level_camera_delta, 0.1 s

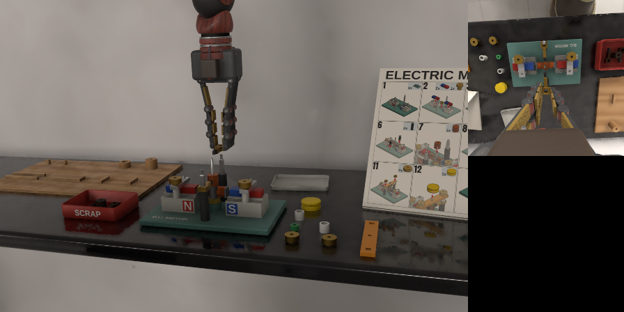R -38 229 1010, 0 100 -1, -95 0 31, 17. Camera 376, -1 26 97, 100 5 0

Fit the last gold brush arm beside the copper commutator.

R499505500500500500494
